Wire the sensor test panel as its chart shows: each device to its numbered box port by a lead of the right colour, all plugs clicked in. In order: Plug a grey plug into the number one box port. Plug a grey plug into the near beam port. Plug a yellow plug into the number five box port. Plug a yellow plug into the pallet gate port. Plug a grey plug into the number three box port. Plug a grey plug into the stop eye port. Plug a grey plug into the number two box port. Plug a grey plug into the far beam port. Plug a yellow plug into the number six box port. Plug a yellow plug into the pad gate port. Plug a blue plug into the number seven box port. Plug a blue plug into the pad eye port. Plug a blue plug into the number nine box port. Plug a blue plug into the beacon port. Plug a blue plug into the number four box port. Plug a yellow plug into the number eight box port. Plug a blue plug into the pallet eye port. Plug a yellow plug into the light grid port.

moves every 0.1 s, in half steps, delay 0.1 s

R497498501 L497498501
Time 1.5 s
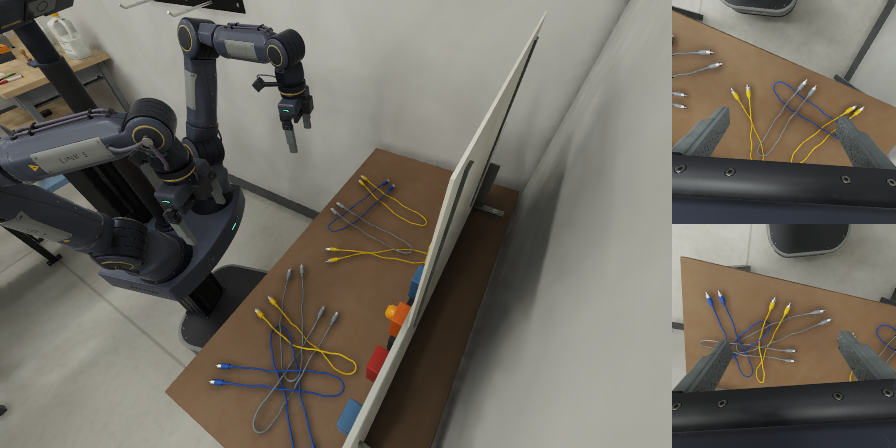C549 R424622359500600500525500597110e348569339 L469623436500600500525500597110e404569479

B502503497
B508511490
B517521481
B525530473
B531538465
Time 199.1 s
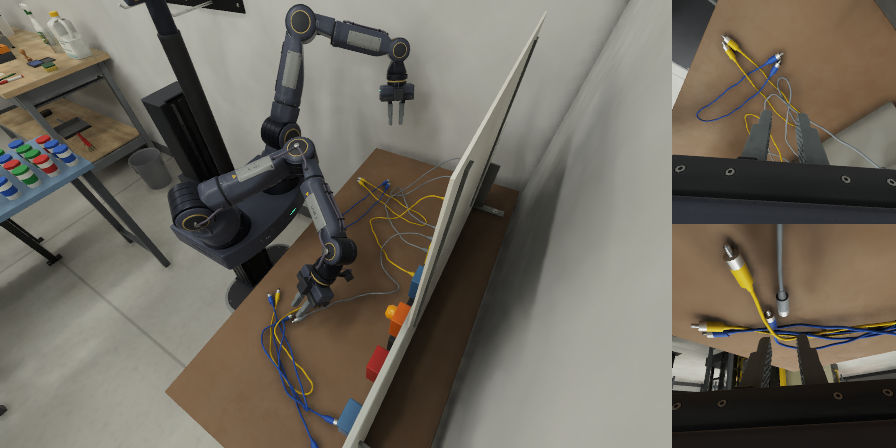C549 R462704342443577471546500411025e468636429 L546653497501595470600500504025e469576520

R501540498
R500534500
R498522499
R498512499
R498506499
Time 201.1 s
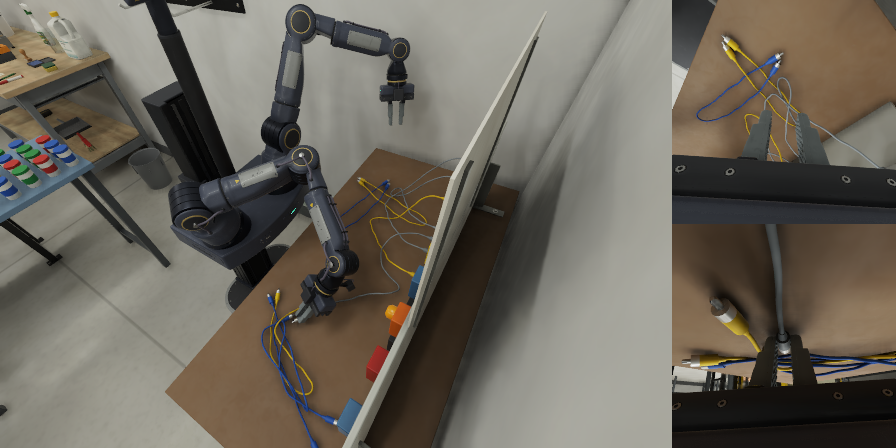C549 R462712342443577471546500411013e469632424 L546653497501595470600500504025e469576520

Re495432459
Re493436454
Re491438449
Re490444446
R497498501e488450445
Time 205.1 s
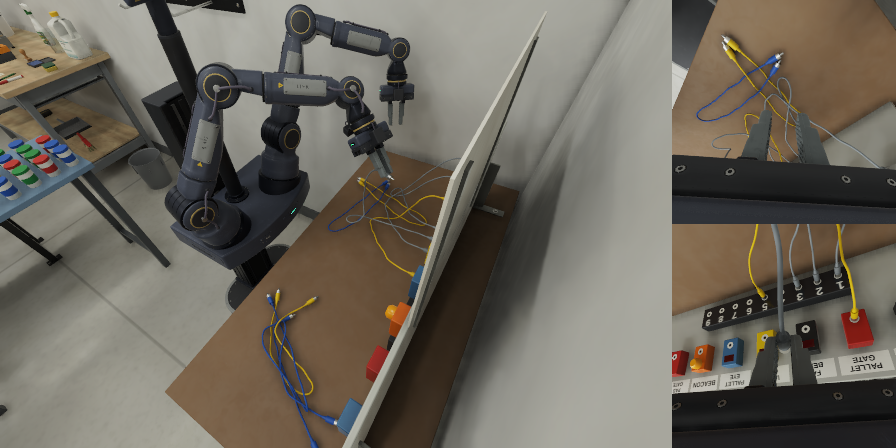C549 R532643409544576453572500569013e431580426 L546653497501595470600500504025e469576520

R557578452500470500500
R556572454503474499500
R553562455503478499500
R552542459501486498500
R550524462501494498500
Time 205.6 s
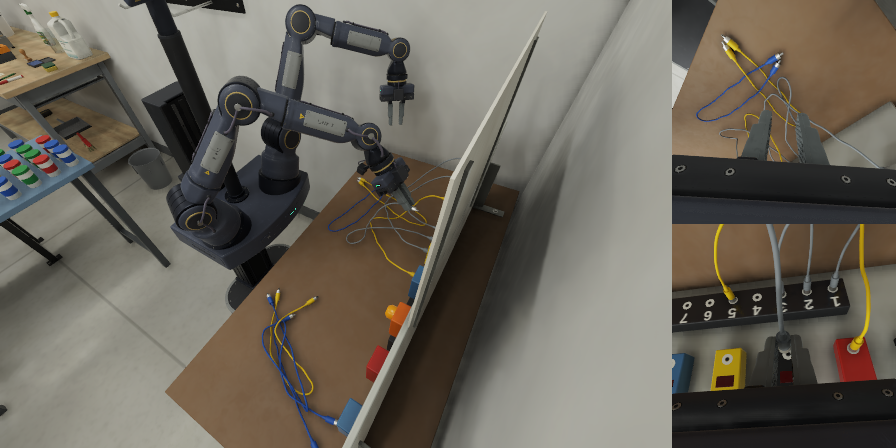C549 R549662396554576465553500585013e445586415 L546653497501595470600500504025e469576520

R542510472
R531502476
R517498485
hold
hold
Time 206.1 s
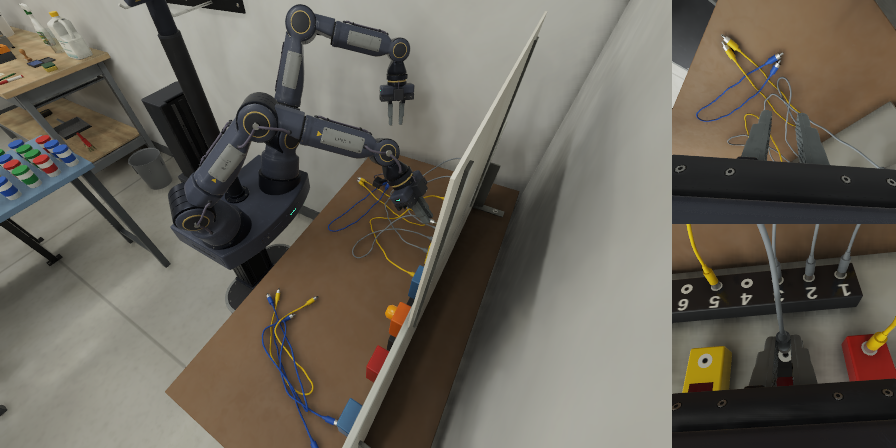C549 R557664391555577466553500585013e451591411 L546653497501595470600500504025e469576520

hold
hold
hold
hold
R504496495500498500500
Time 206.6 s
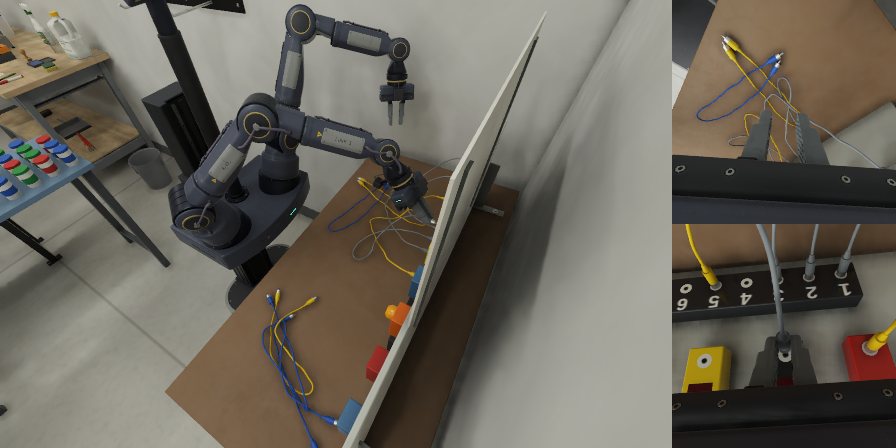C549 R557664391555576466553500585013e451591411 L546653497501595470600500504025e469576520

R513496490
R514498488
R513498490
R510498491
R513498490
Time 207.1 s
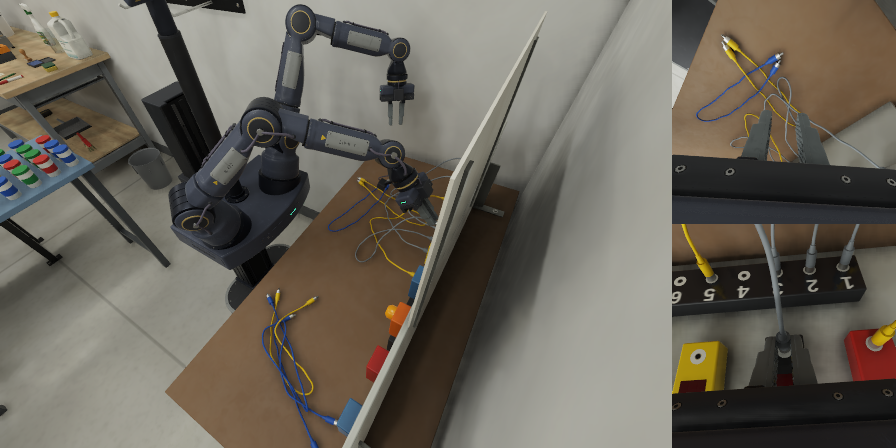C549 R561664388555577467552500585013e454594409 L545653497501595470600500504025e469576520

R516498487
R519498486
R519498486
hold
R507496494
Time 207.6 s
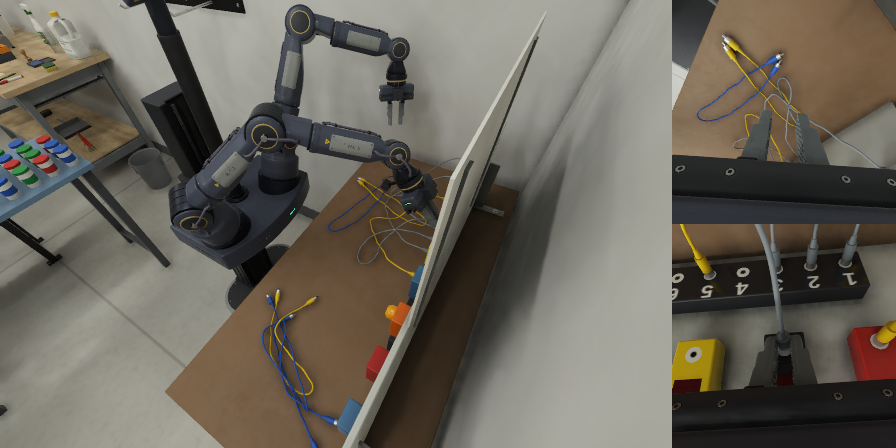C549 R562664387553578467552500585013e456596407 L545652497501595470600500504025e469576520

R502496496
R498496499
R495496502
R493496501
hold
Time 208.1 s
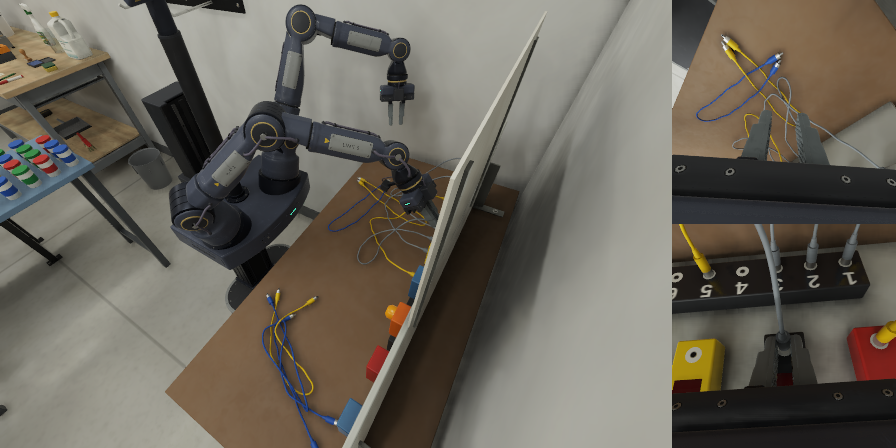C549 R562664387555576467552500585013e455594408 L546653497501595470600500503025e469576520

hold
hold
R495496502
hold
hold
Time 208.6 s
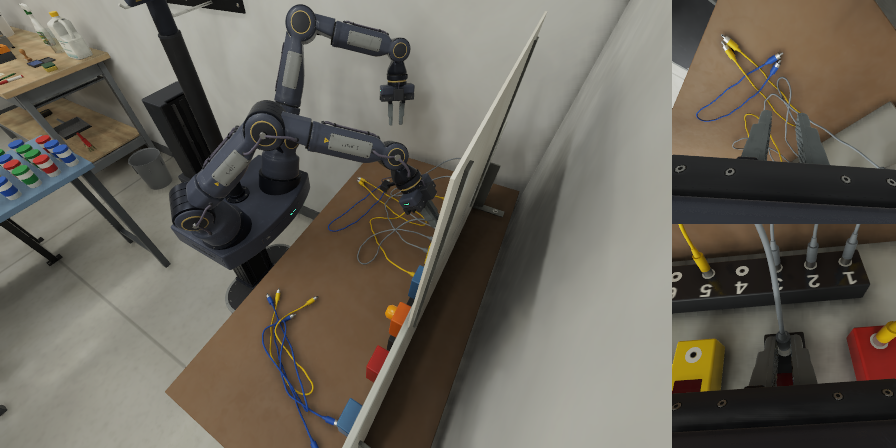C549 R562664387555576467552500585013e455594408 L546653497501595470600500504025e469576520

hold
hold
hold
hold
R493496501500500500512
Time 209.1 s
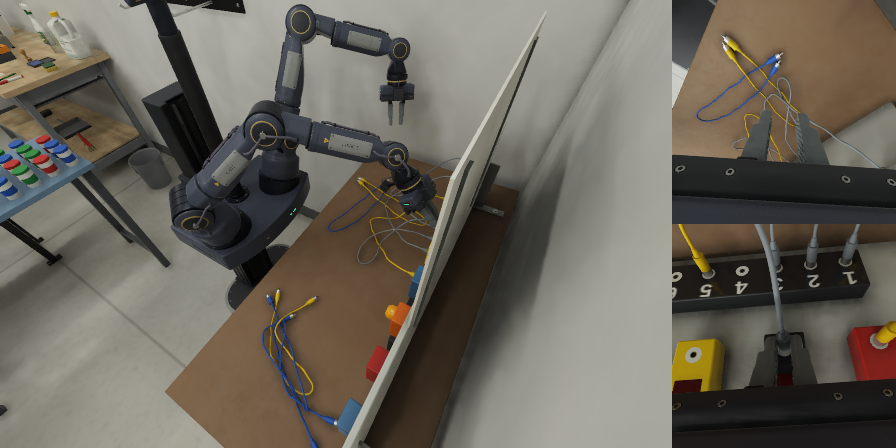C549 R562664387555576466552500585013e455594408 L546653497501595470600500504025e469576520

hold
hold
hold
hold
hold
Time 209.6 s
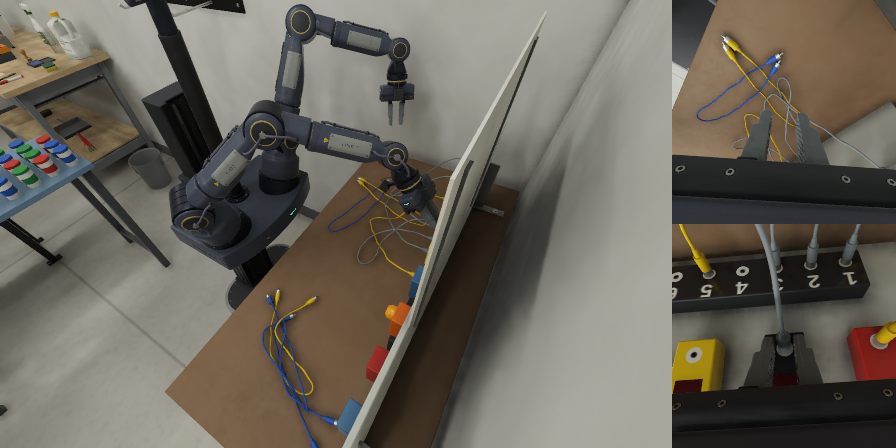C549 R561663388555576466552500585025e454594408 L545653497501595470600500504025e469576520

R498498499
R492486503
R484470508
R460460523
R432460534
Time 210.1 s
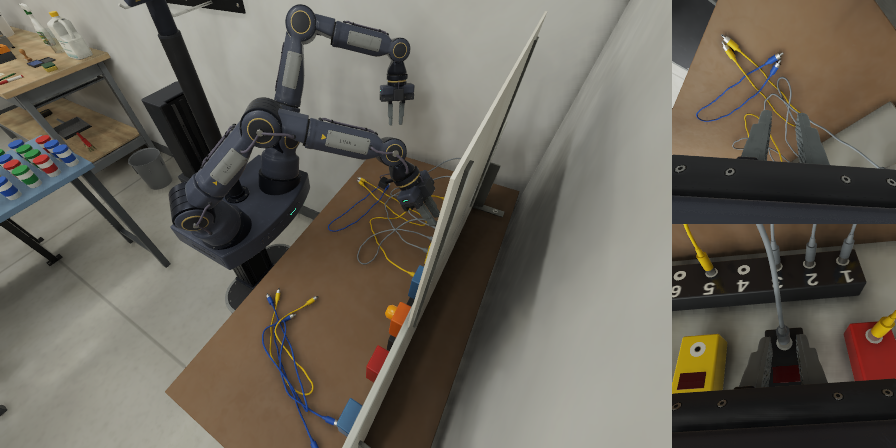C549 R558658390555576467552500585025e450590410 L546653497501595470600500504025e469576520

R415478512503504503500
R411502474503510508500
R419522440506516511500
R429534421508518512491
R436538415508518512500
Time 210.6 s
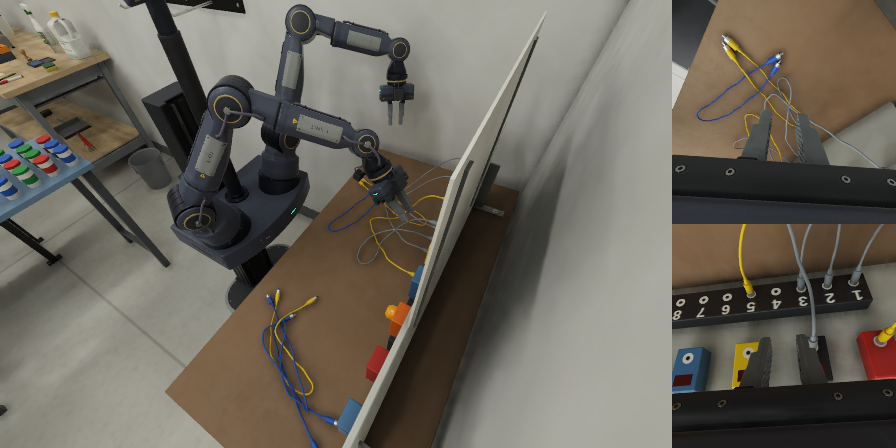C549 R538659385548580465559500581025e438579407 L545653497501595470600500504025e469576520

R436538415508518512500
R435538412509518510500
R436538415509516510500
R437538418509516510500
R439536418510518508500
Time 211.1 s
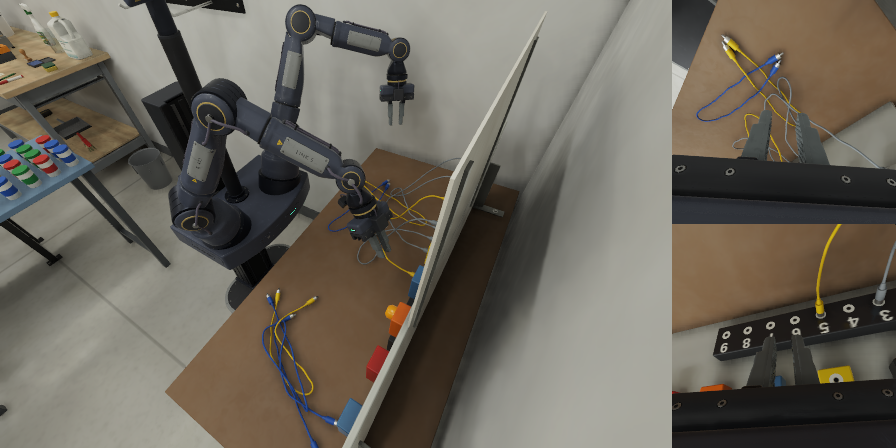C549 R519671359533588466572500569016e436577395 L546653497501595470600500504025e469576520

R438536416511518509500
R438538416511516509500
R437538418510516508500
R437536418510518508500
R437536418511518509500
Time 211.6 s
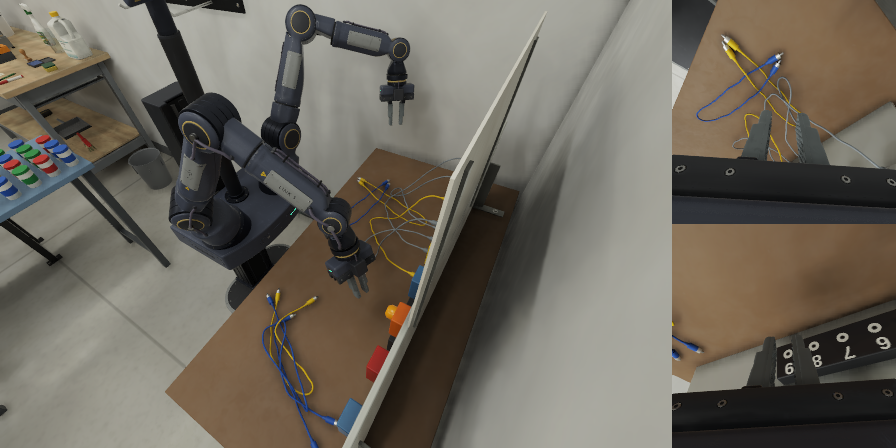C549 R502681336520593471583500556016e434578380 L546653497501595470600500504025e469576520

R439536418512516507500
R438538416510516506500
R437536418510518506500
R437536418513518505500
R440536419513516505500
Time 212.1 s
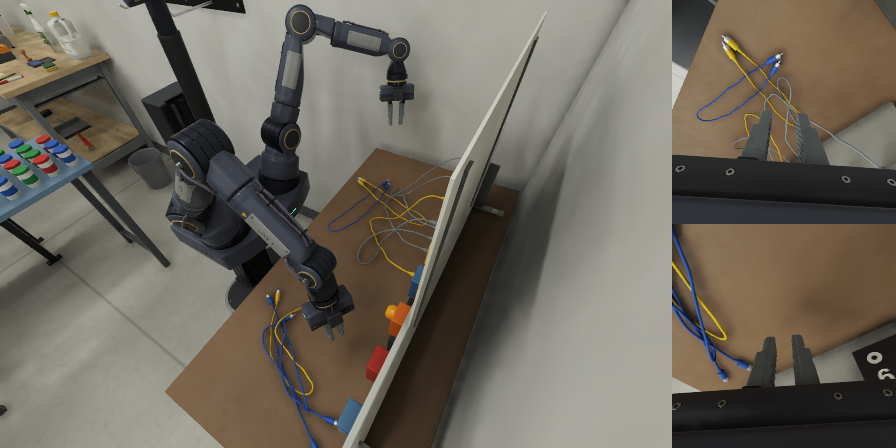C549 R487691316510597478590500544016e433584363 L546653497501595470600500504025e469576520

R442538422511516505500
R448538433509514504500
R462534452507510503500
R478532474504506502500
R491520490
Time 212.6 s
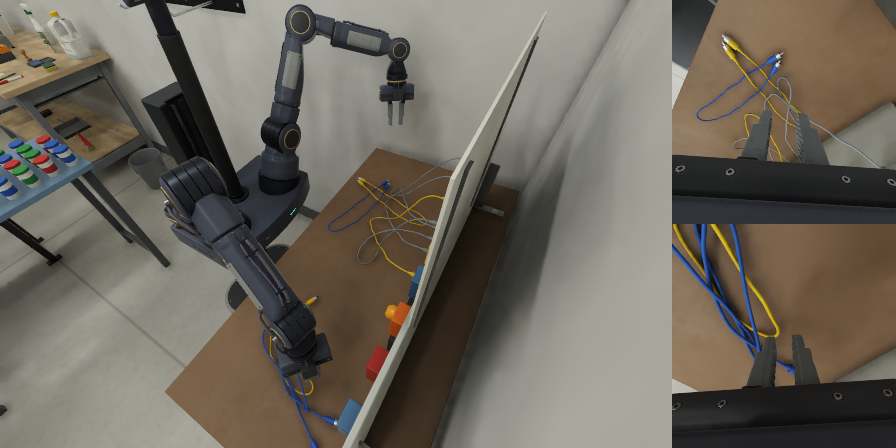C549 R474702298504599487595500532016e432592350 L545652497501595470600500504025e469576520

hold
R497498501
hold
R498500499
R497514501
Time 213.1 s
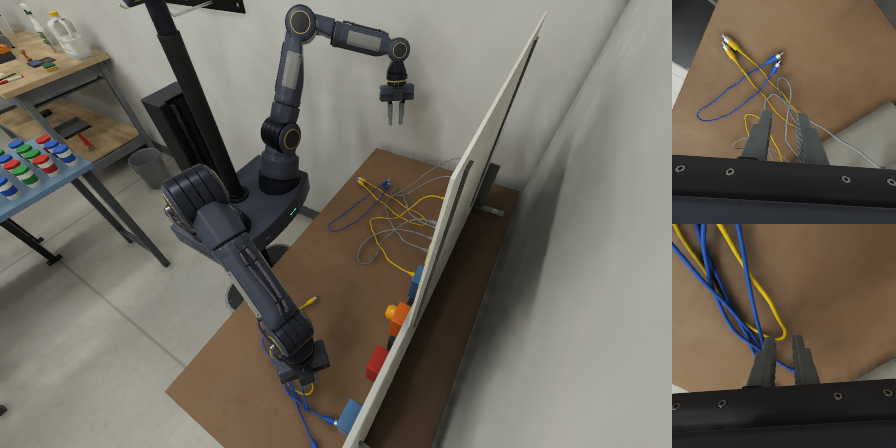C549 R474703298504599486595500532016e432593350 L545653497501595470600500504025e469576520

R497530501503502499500
R497534501
R497530501
R497518501
R498508499
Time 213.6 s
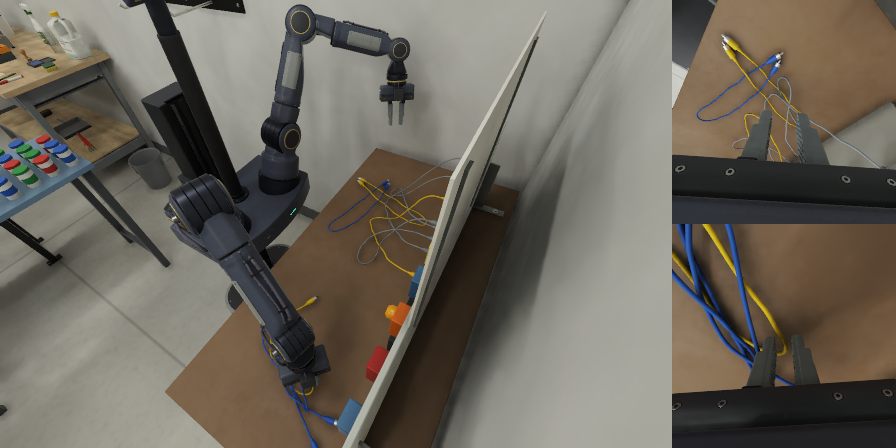C549 R474711298504599487595500531016e435597347 L545653497501595470600500504025e469576520

hold
hold
R497498501500500500484
hold
hold
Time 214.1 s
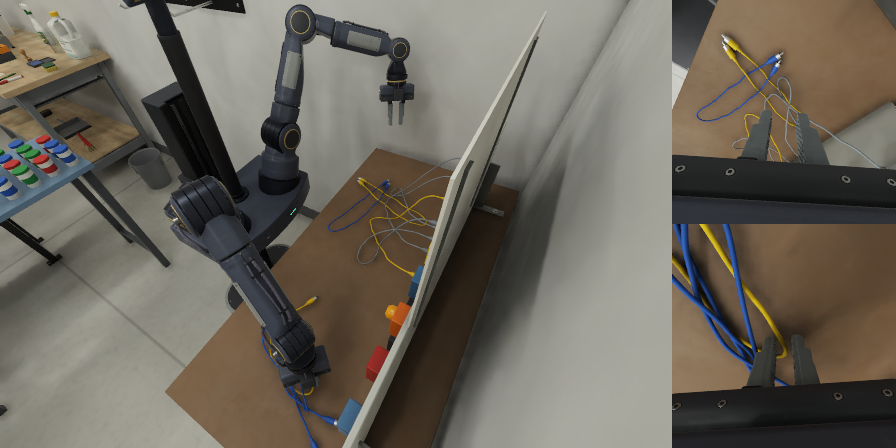C549 R474711298504599487595500531016e435597347 L545653497501595470600500504025e469576520

hold
hold
hold
hold
hold
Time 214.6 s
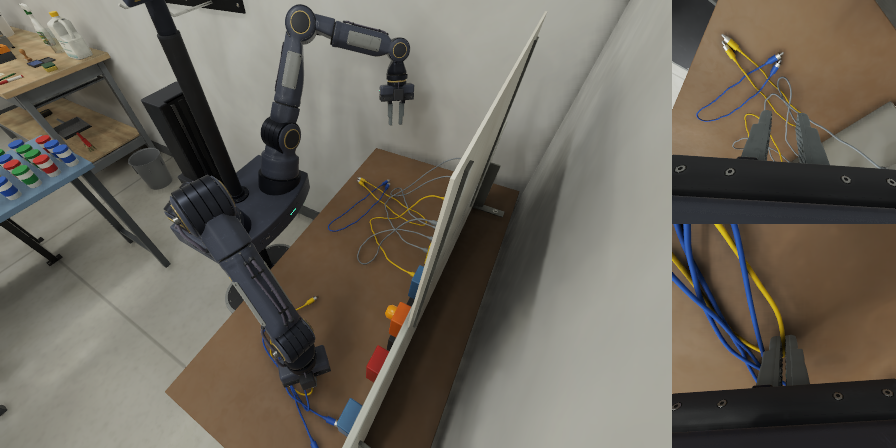C549 R474711298504599487595500531003e435597347 L545653497501595470600500504025e469576520

R494482504498500499500
R488460508496500498500
R480436516494500498500
R473418523494500498500
R469406528494500500500
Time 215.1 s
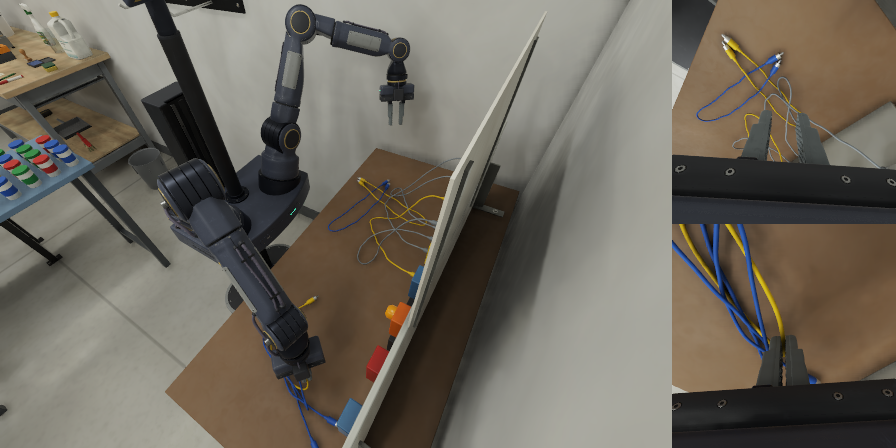C549 R469696302506598483595499531003e428587353 L545653497501595470600500504025e469576520

R466402529494500500500
R464402529494500498500
R464404529494500498500
R464402529492500499500
R467404527494500500500
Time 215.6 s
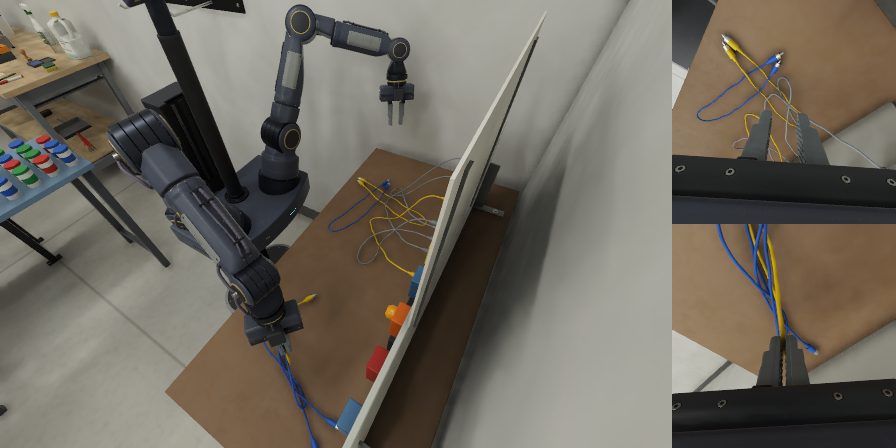C549 R461671309508597477595500531003e408571367 L545653497501595470600500504025e469576520

R470400525494500500500
R474398522494500500500
R478400517494502498500
R485408511494502498500
R491414507494500500500
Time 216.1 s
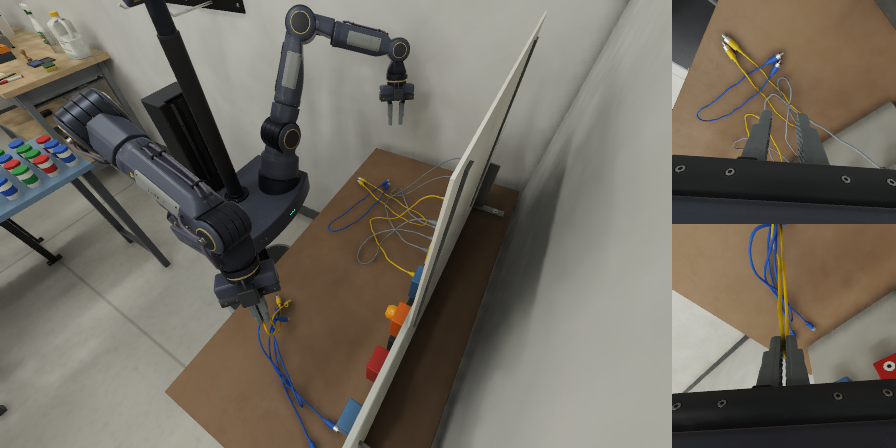C549 R455645315510595471595499531003e386567373 L545653497501595470600500504025e469577520

R495424502494500500500
R496428500494500498500
R497428501494500498500
R497422501494500500500
R498416499494500498500
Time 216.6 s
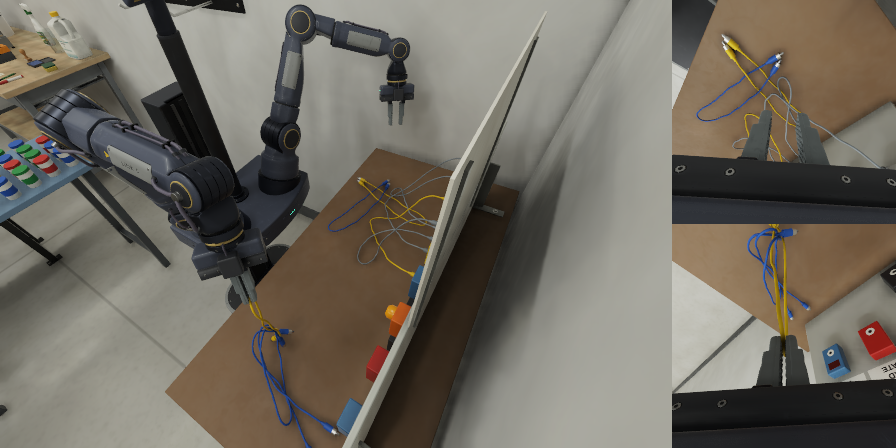C549 R454622315511593466595500531003e379568373 L545653497501595470600500504025e469577520

R498410499494500498500
R498412499494500498500
R497430501494500500500
R497462501
R498520499
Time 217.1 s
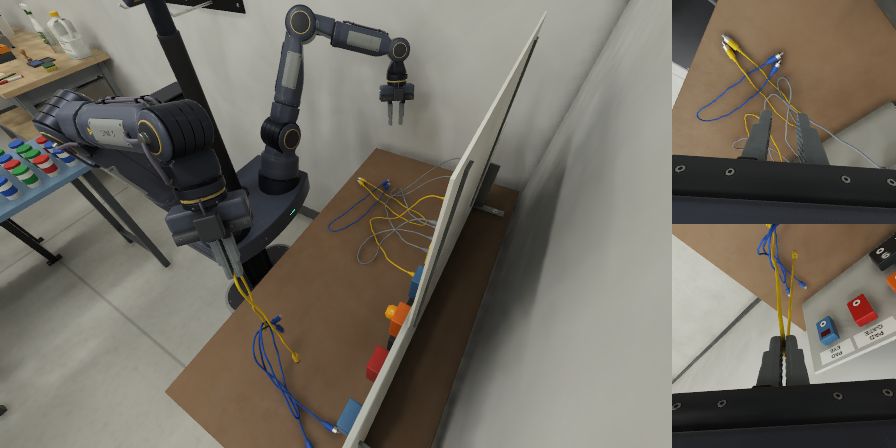C549 R455605315512591462595500531003e380568374 L545653497501595470600500504025e469577520

R498562499
R496514500
R497450503501500498500
R497486503
R498548499
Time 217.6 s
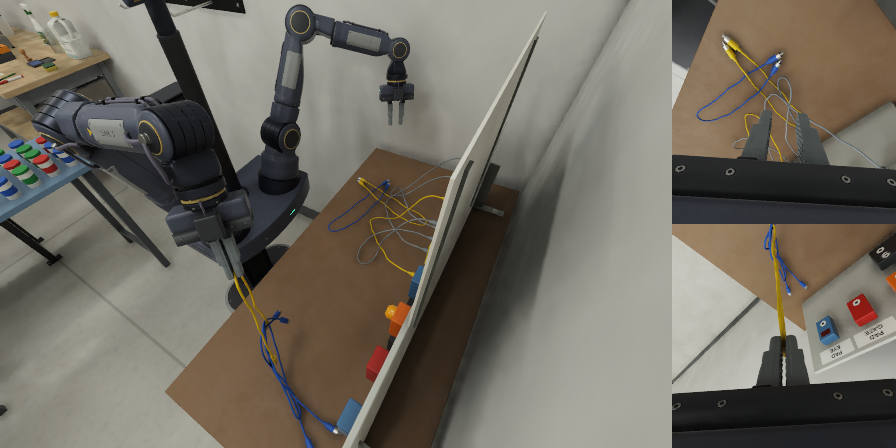C549 R454608315513592462595500531003e379568373 L545653497501595470600500504025e469576520

R497512497
R497440501
R497444503
R497480501
hold
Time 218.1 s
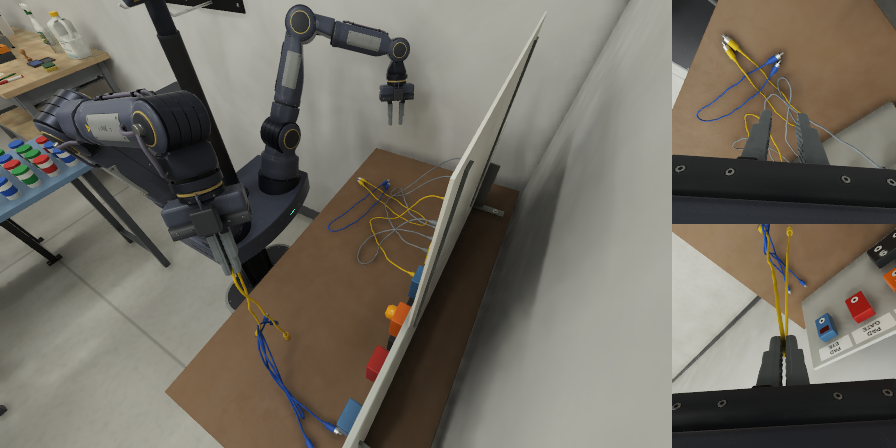C549 R454604315513592462595500531003e380568373 L545653497501595470600500504025e469577520

hold
hold
hold
hold
hold
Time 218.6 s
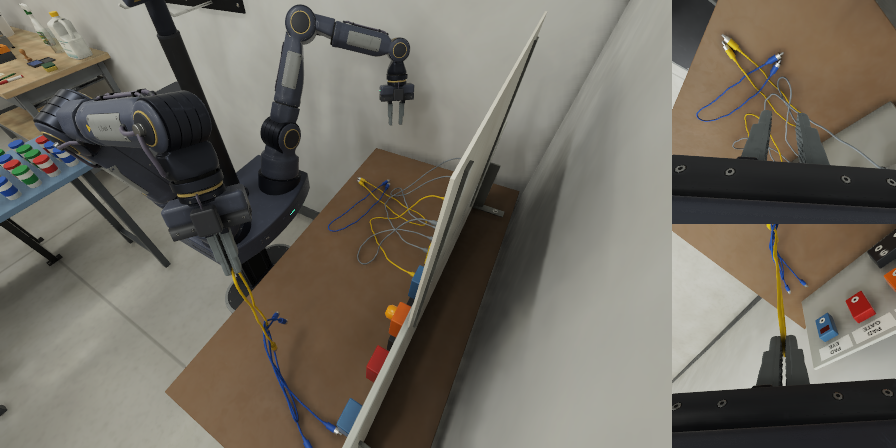C549 R454604315513592462595500531003e380568373 L545653497501595470600500504025e469577520

hold
hold
hold
hold
hold
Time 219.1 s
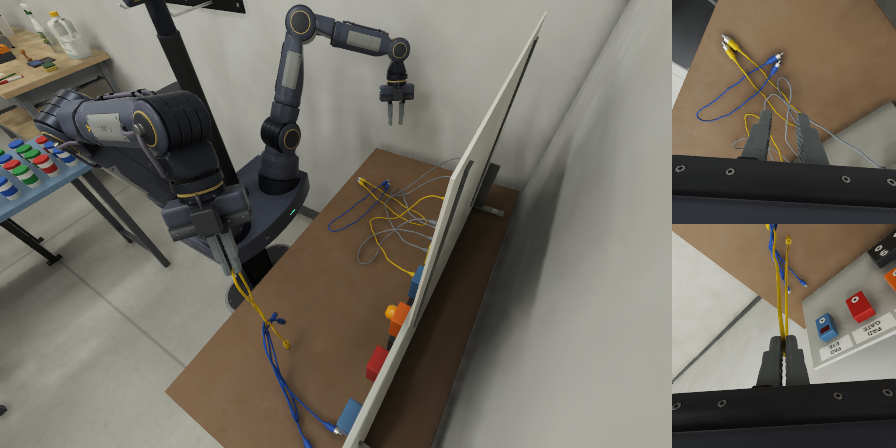C549 R454604315513592462595500531003e380568373 L545653497501595470600500504025e469577520

R497474503
R497452503498500499500
R497452503
R497464501
R497480501
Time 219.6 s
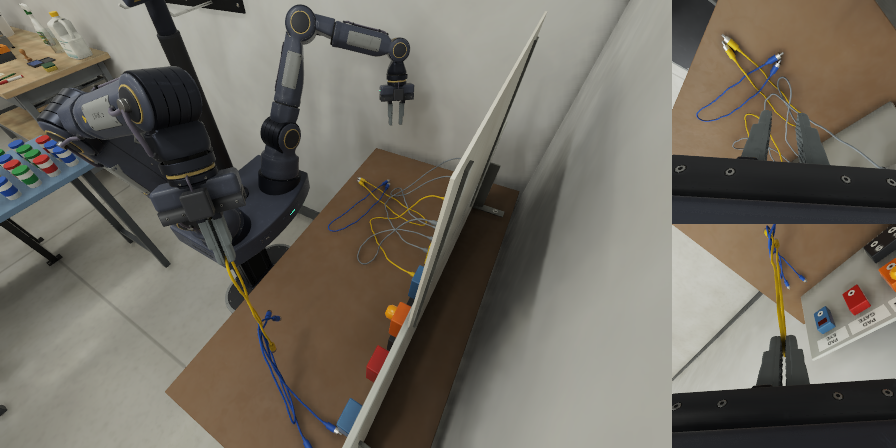C549 R454594315513591461595500531003e382568374 L545653497501595470600500504025e469577520

hold
hold
hold
hold
hold
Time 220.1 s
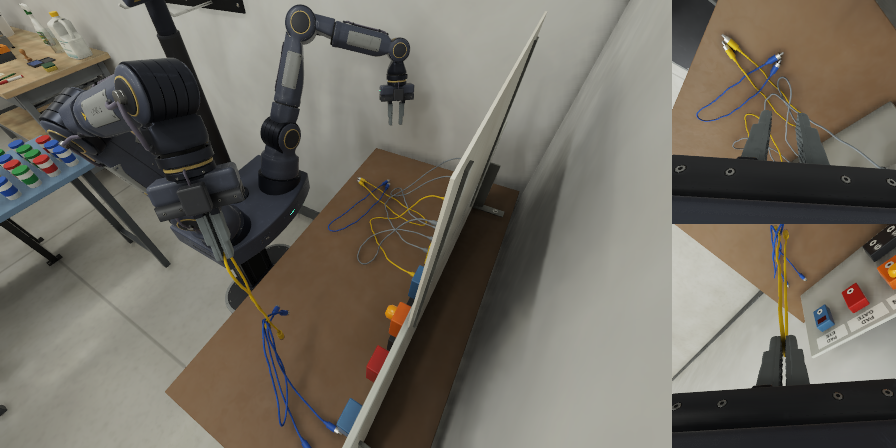C549 R454594316513591461595500531003e382568374 L545653497501595470600500504025e469577520

hold
hold
R496538498500498500500
R496576498
R496592498
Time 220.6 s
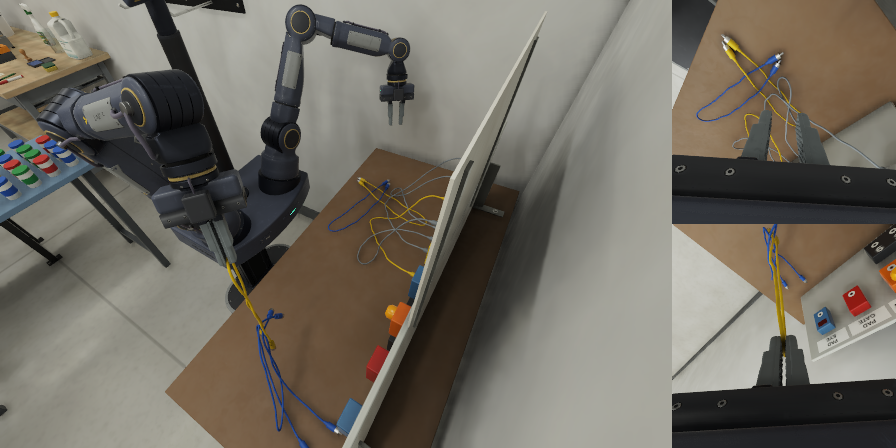C549 R454603315513591461595500532003e379568373 L546653497501595470600500503025e469577520

R497574501
R498510504
R497454503
R497488501
R498542499
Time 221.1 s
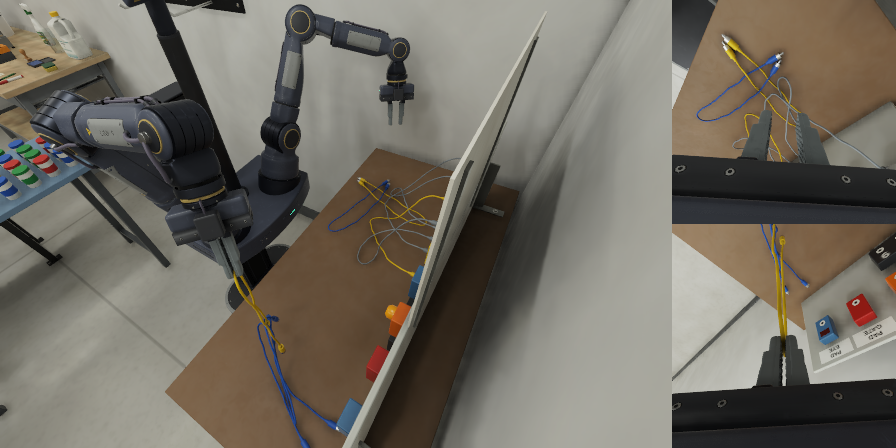C549 R454610315513591461595500532003e378568373 L545653497501595470600500504025e469577520

R496508498
R496456500
R497488503
R499542502
R498510499
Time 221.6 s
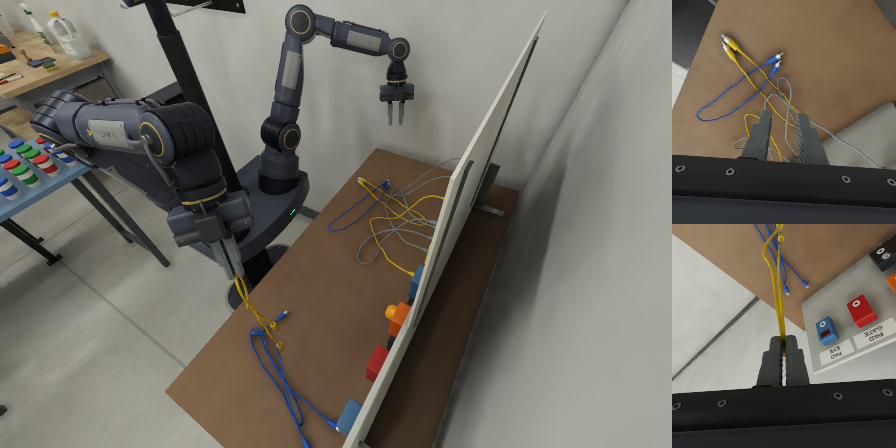C549 R454612315513591461595500532003e378568373 L545653497501595470600500504025e469577520

R496450500
R497450503
hold
hold
hold
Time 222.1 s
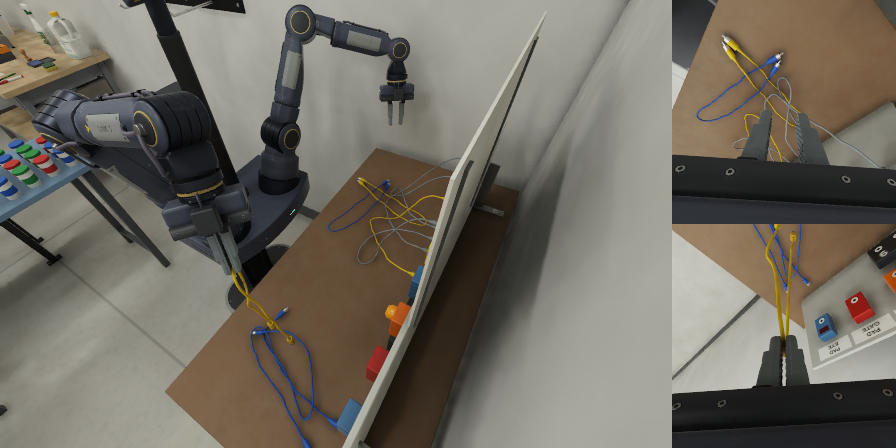C549 R454604315513591461595500532003e379568373 L545653497501595470600500504025e469577520

hold
hold
hold
hold
hold
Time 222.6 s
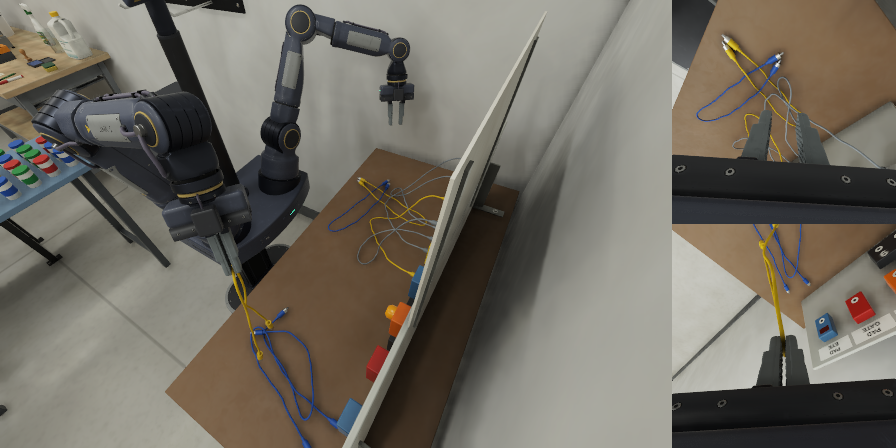C549 R454604315513591461595500532003e379568373 L545653497501595470600500504025e469577520

R498472499
R498448499502502501500
R497450501
R497464501500500500500
R497480501
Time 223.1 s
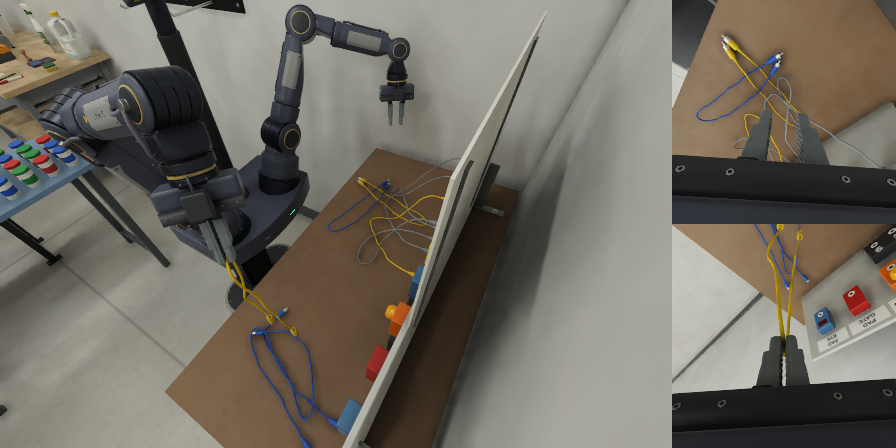C549 R455595315512592462595500531003e383568374 L546653497501595470600500504025e469577520

hold
hold
hold
hold
hold
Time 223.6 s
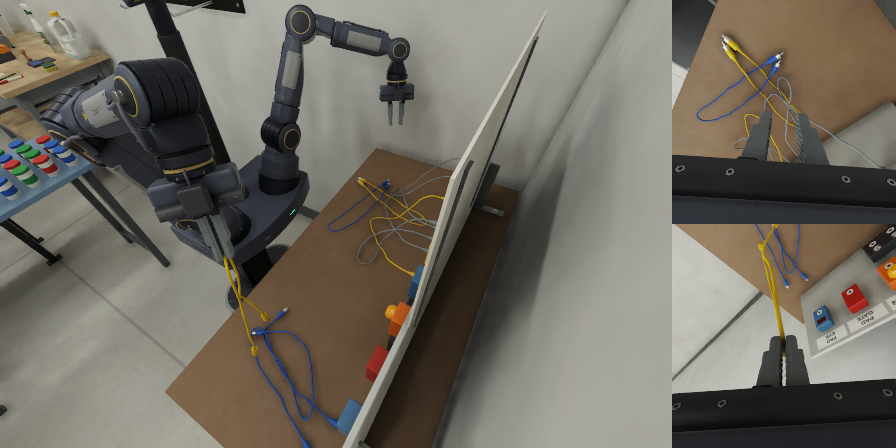C549 R455594315513592462595500531003e383568374 L545653497501595470600500504025e469577520

hold
hold
hold
hold
hold
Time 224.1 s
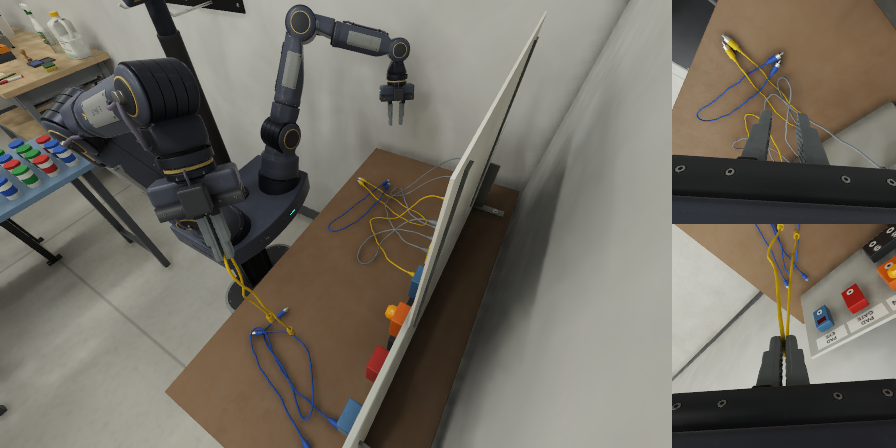C549 R455594315513592462595500531003e383568374 L545653497501595470600500504025e469577520

hold
hold
hold
hold
hold
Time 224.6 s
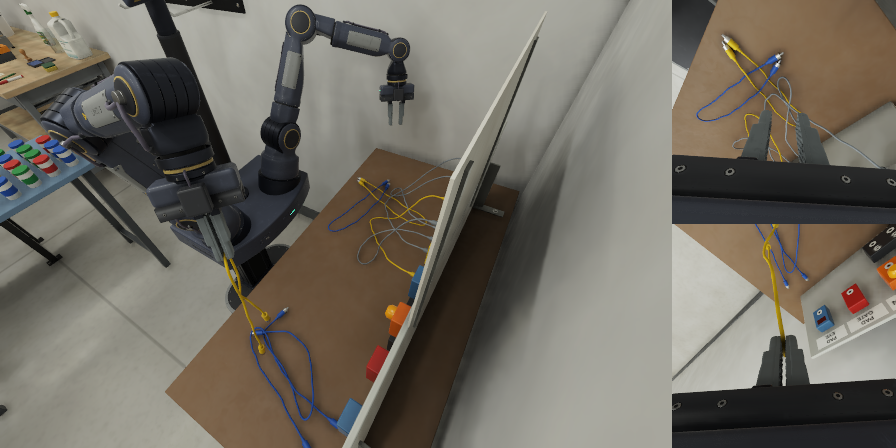C549 R455594315513592462595500531003e383568374 L545653497501595470600500504025e469577520

hold
hold
hold
hold
hold
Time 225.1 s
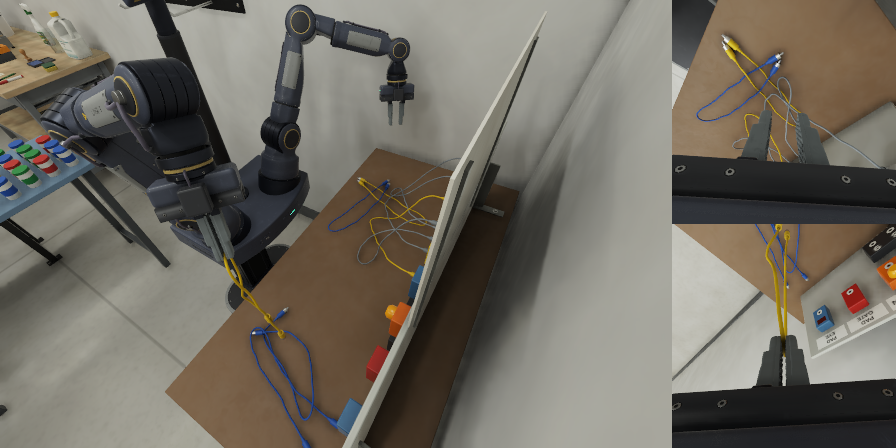C549 R455594315513592462595500531003e383568374 L545653497501595470600500504025e469577520

hold
hold
hold
hold
hold
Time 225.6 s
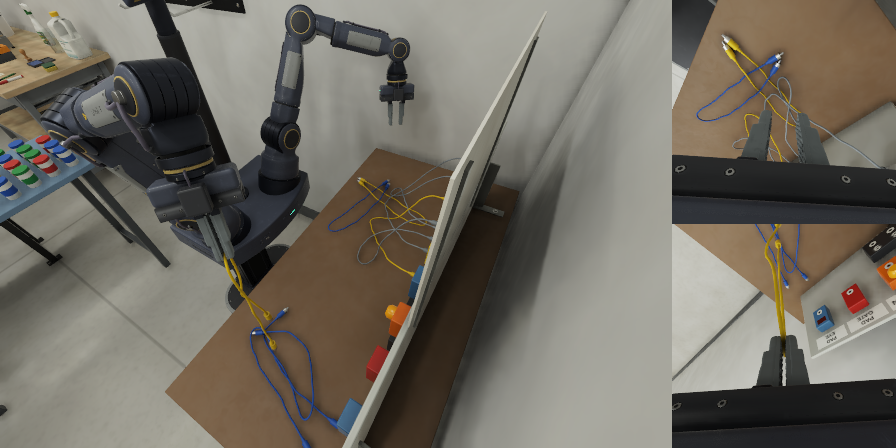C549 R455594315513592462595500531003e383568374 L545653497501595470600500504025e469577520

hold
hold
hold
hold
hold
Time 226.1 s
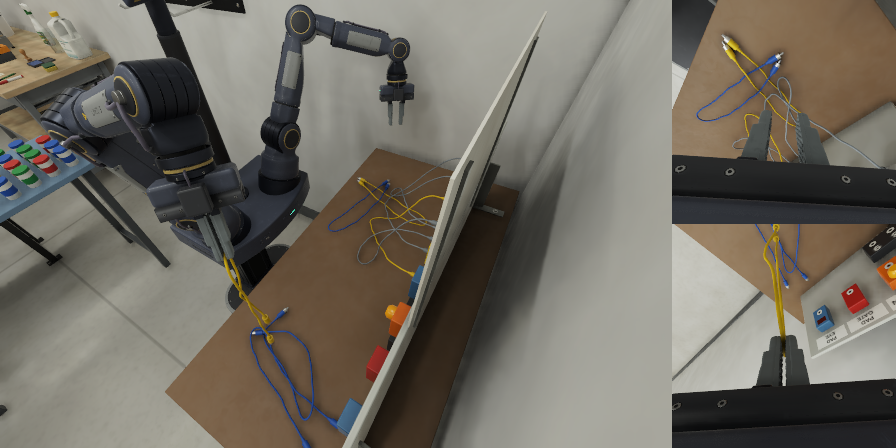C549 R455594315513592462595500531003e383568374 L545653497501595470600500504025e469577520

hold
hold
hold
hold
hold
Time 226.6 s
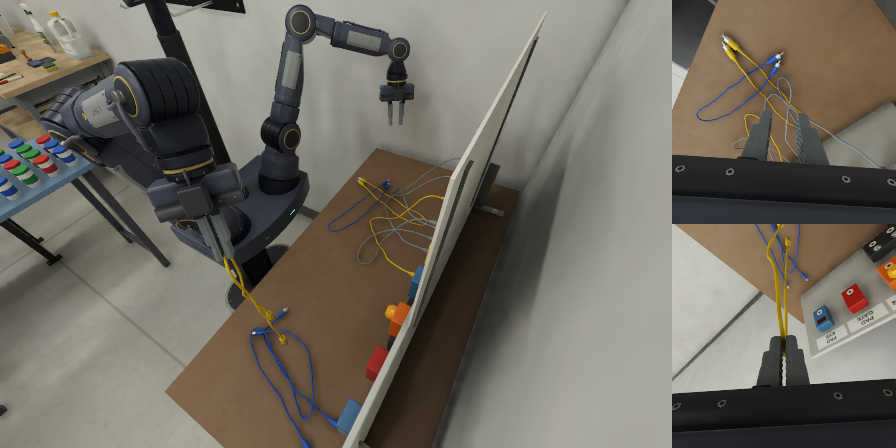C549 R455594315513592462595500531003e383568374 L545653497501595470600500504025e469577520

hold
hold
hold
hold
hold
